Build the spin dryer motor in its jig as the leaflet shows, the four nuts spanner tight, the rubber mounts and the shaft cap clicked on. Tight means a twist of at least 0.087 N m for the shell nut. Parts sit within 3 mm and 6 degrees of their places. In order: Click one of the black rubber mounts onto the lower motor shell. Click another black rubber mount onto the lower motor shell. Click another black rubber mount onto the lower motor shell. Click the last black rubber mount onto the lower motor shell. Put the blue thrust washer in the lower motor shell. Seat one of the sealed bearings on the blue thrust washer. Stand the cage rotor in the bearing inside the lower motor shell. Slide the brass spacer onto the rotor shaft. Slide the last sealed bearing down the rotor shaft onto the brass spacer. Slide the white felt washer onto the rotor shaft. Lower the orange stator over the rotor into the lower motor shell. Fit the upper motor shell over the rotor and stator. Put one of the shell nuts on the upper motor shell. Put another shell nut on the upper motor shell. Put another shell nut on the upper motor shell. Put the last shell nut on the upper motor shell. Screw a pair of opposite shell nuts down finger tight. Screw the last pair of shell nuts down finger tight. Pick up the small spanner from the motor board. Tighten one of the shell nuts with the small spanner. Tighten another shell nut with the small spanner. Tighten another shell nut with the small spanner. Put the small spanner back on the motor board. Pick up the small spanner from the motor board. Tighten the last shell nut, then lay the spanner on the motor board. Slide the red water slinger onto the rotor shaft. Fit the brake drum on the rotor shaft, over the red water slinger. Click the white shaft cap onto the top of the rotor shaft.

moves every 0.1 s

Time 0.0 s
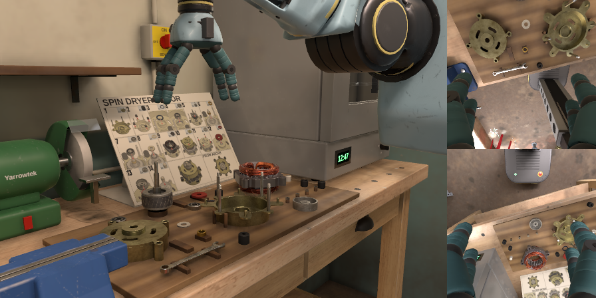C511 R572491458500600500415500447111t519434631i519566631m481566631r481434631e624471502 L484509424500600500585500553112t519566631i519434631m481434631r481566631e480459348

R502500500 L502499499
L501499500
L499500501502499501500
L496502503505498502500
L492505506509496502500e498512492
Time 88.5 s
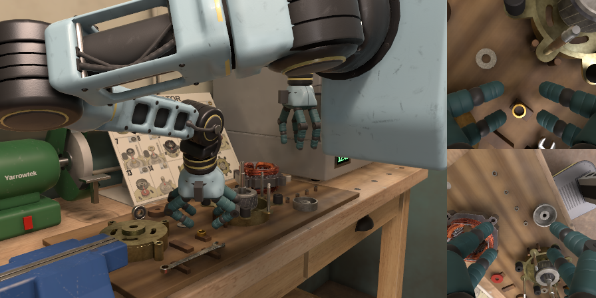C511 R541540488500600501530500405065t519460631i519541631m481541631r481460631e616483498 L486572434502594534600500493033t518524609i519475609m481476609r481525610e448501351

L499501499
L498503498t500495500i500505500m500505500r500495500
L498506498t500495500i500505500m500505500r500494500
L499507498t500495500i500505500m500505500r500494500
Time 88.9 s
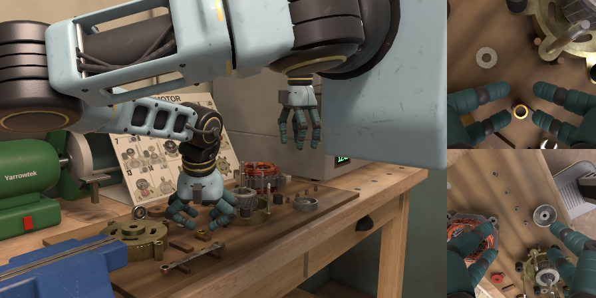C511 R541540488500600501530500405065t519460631i519541631m481541631r481460631e616483498 L485573434502594534600500493020t519518609i519482609m481482609r481519610e448502350

L500505499500501500500t500495500i500505500m500505500r500494500
Lt500495500i500505500m500505500r500494500
Lt500495500i500505500m500505500r500494500
L500500499t500495500i500505500m500505500r500494500
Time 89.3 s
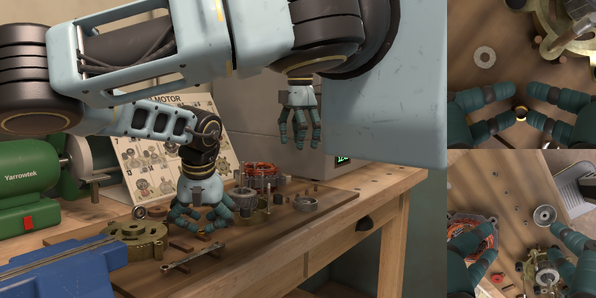C511 R541540488500600501530500405065t519460631i519541631m481541631r481460631e616483498 L485574434502594534600500493008t519511609i519487609m481487609r481512610e448502350

Lt500495500i500505500m500499500r500500499
Lt500495500i500505500m500499500
L500501499t500495500i500505500
Lt500498500m500501500r500499500
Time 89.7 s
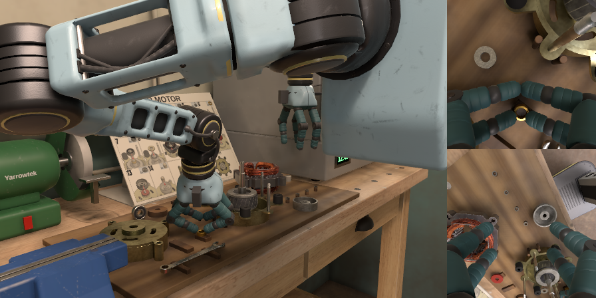C511 R541540488500600501530500405065t519460631i519541631m481541631r481460631e616483498 L485574434502594534600500493000t519506610i519492610m481487609r481512608e448502350

Lt500500498i500502498m500503498r500497499
Lt500500498
Lt500498499i500502498m500504499r500496499
hold
Li500502499
L500496499t500499499
L501490500
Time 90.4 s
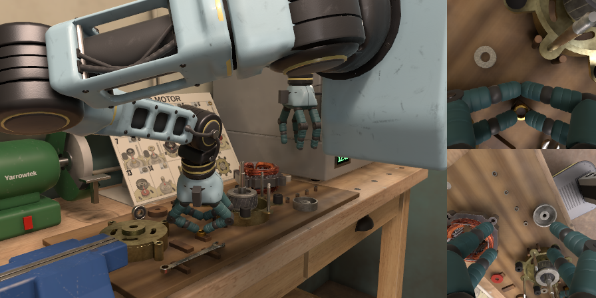C511 R541540488500600501530500405065t519460631i519541631m481541631r481460631e616483498 L485574434502594534600500493000t519506609i519493609m481488610r481511609e448502350

L502478503
L506464507
L511454514
L518450524
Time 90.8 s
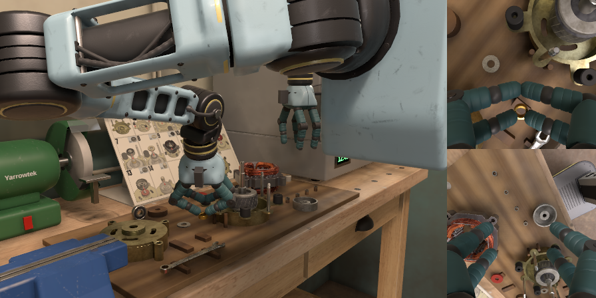C511 R541540488500600501530500405065t519460631i519541631m481541631r481460631e616483498 L487563436502594534600500493000t519506609i519493609m481488610r481511609e448498352

L524452533
L529456541500499500500
L531460544e514483553
L531463544e518482552
